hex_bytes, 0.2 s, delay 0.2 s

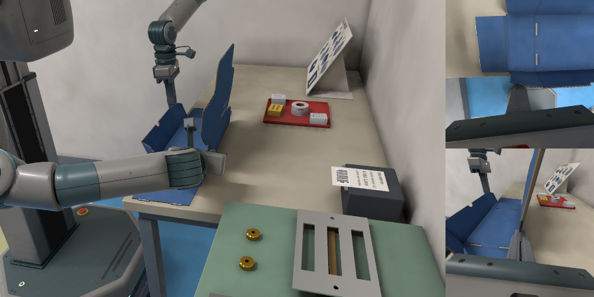R -39 490 827, 16 41 90, 98 6 -20, 3. L -170 502 1124, 6 100 -7, -10 -6 -99, 0. Base. Camera 1313, 0 50 87, 100 1 0

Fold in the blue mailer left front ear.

800800800800800800FEF8E28597E27287DF811FFF800800800
